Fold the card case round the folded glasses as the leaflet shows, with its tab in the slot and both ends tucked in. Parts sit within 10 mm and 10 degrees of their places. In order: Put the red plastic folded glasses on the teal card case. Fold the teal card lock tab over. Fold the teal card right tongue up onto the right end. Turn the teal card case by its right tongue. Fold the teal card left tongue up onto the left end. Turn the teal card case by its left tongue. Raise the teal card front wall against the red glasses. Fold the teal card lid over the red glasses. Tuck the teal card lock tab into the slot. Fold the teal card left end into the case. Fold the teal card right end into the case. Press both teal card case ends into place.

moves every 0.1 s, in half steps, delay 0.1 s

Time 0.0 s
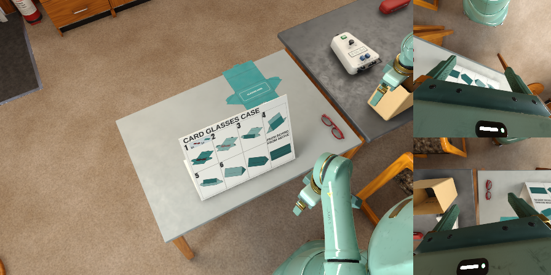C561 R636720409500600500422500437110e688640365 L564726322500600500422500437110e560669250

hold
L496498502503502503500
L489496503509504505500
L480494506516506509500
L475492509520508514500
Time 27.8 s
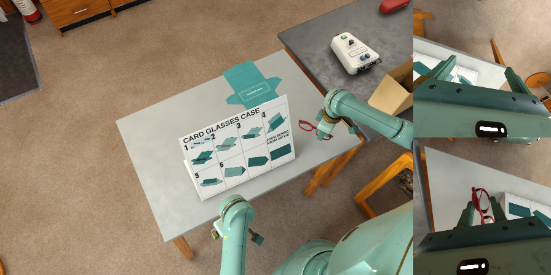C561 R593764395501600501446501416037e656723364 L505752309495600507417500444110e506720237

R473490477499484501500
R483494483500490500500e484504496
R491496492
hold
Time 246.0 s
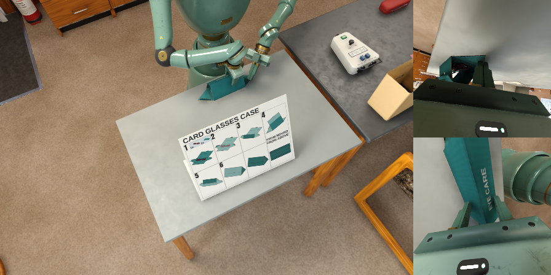C561 R511786484491598518455479587052e445739480 L534796490463573443584500445000e587755586

R500500497507500504500
R500502497510500504500
R503502497510500504500
R501500499507500504500
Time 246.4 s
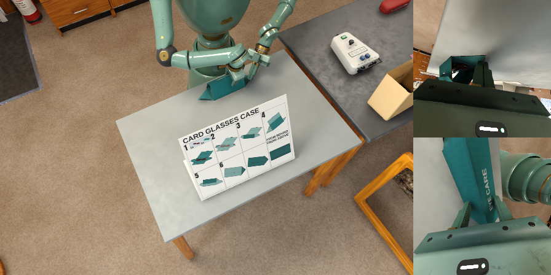C561 R511786484487596525456472585052e447738479 L534796490463573443584500445000e587755586

R501500499507500504500
R501502499507500504500
R501502499507500504500
R500502500506500503500
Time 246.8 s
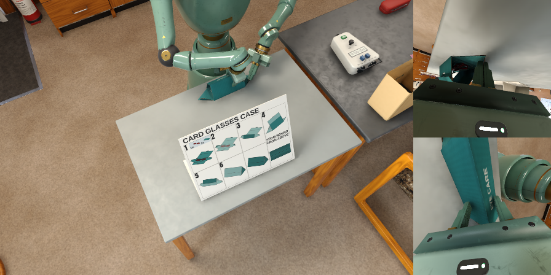C561 R511786484484594531457465583052e449737478 L534796490463573443584500445000e587755586

R500502500504500501500
hold
hold
R500502500501500501500
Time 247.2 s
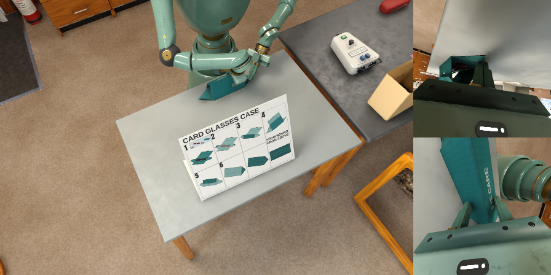C561 R511786484483593533457463583052e449737478 L534796490463573443584500445000e587755586

R501504499
R501504499503500503500
R500504500
R500504500503500503500
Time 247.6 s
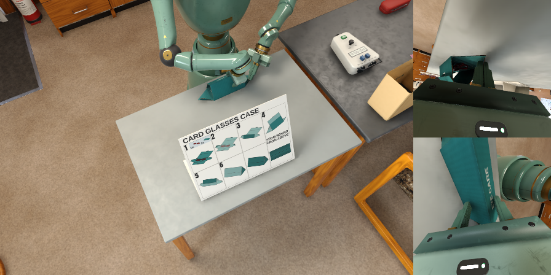C561 R512787483482592534458461582052e450736477 L534796490463573443584500445000e587755586

hold
R500506500
R500506500
hold
